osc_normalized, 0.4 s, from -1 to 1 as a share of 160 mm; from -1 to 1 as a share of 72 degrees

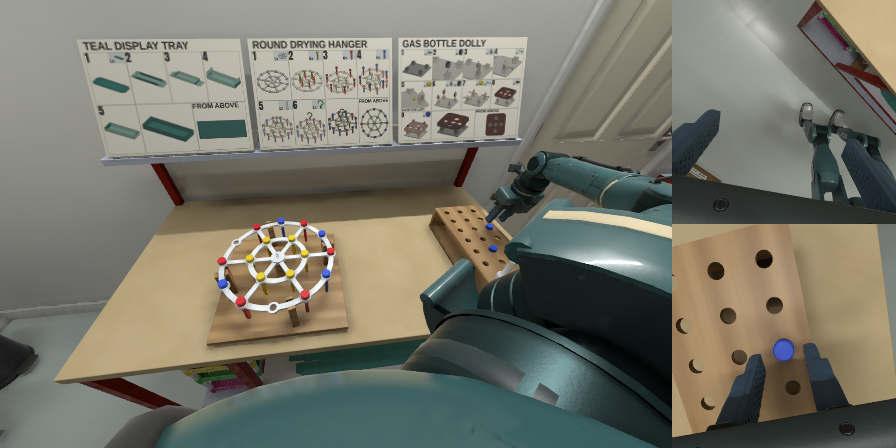R 218 -786 956, 18 -11 -98, -51 -86 0, 35. L 406 398 1162, 0 0 -100, 0 -100 0, 110. Base. Head -37 42. Camera 96 -51 1415, 59 -45 -67, -61 -79 0

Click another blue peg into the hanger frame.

[0.020, -0.011, -0.196, 0.000, 0.000, 0.000, 0.36, 0.000, 0.000, 0.000, 0.000, 0.000, 0.000, -1.00, 0.000, 0.000, 0.000, 0.000, 0.000]
